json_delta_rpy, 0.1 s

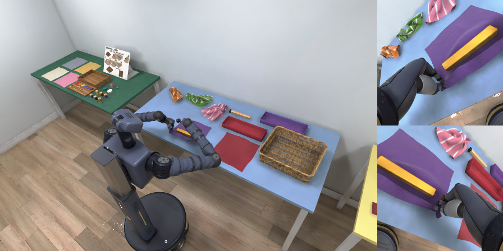R 509 -111 59, -21 0 -98, 98 -1 -21, 0, tips 12 50 123, 21 46 124, 3 52 128, -13 47 122, -27 49 110. L 497 111 47, -13 0 -99, -99 1 13, 0, tips 15 -40 125, 16 -53 126, 6 -45 63, -10 -43 56, -22 -42 51. Base. Camera -409 -896 1336, 54 49 -69, 59 -80 -10

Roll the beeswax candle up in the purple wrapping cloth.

{"left": {"rotation": {"roll": 0.0, "pitch": 0.2, "yaw": 0.0}}}
